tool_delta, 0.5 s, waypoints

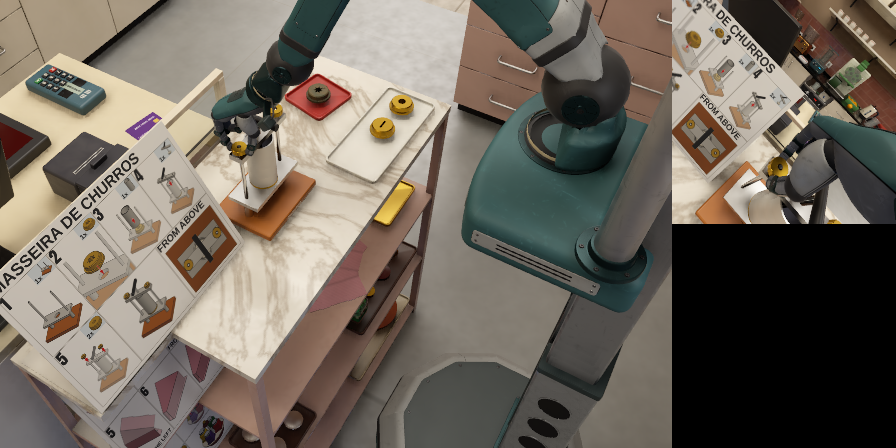R -179 921 907, 2 100 -4, -93 4 37, 13, tips 14 27 124, 15 65 125, 6 45 62. Base. Camera 1135, 0 78 62, 100 0 0

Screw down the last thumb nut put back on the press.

R498499500497520528487t502508498i501491498m500500501 B500500500
